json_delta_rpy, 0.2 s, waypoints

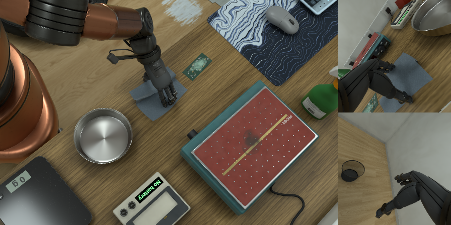R 536 15 993, 0 0 -100, 100 0 0, 81, tips 13 -10 103, 18 89 104, 3 90 105, -11 90 102. L 113 641 761, 3 0 -100, -75 -66 -2, 81, tips 13 8 103, 18 -86 105, 3 -88 105, -10 -88 102. Camera 558 632 1775, -35 4 -93, -4 100 6

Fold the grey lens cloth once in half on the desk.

{"right": {"position": {"x": 0.2, "y": 0.7, "z": -0.1}}, "left": {"position": {"x": 4.7, "y": 4.1, "z": -3.5}, "rotation": {"roll": -0.5, "pitch": 0.4, "yaw": 0.0}, "thumb": {"thumb_x": 0.1, "thumb_y": -0.1, "thumb_z": 0.0}, "index": {"index_x": 0.4, "index_y": -1.5, "index_z": -0.8}, "middle": {"middle_x": 0.0, "middle_y": 0.0, "middle_z": -0.3}, "ring": {"ring_x": 0.2, "ring_y": 0.3, "ring_z": -0.1}}}
